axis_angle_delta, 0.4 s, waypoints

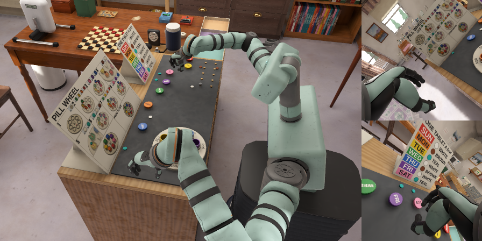R 590 -393 76, 0 -2 -100, 83 -56 1, 12, tips 14 22 90, 15 57 92, 5 36 63. L 510 299 209, 0 0 -100, -100 7 0, 45, tips 13 -11 105, 18 -69 106, 3 -68 105. Camera 325 713 881, 15 -68 -72, -98 -22 1

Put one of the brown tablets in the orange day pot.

right position: 1.5 -11.4 -1.2; rotation: -0.03 -0.01 -1.00 14.3; gripper: 1.2; thumb: 0.0 -0.1 0.0; index: 0.0 0.0 0.0; middle: 0.0 0.0 0.0
left position: 0.0 0.0 0.0; rotation: 0.96 0.28 0.05 0.1; gripper: 4.6; thumb: 0.0 0.1 0.0; index: 0.0 0.0 0.0; middle: 0.0 0.0 0.1
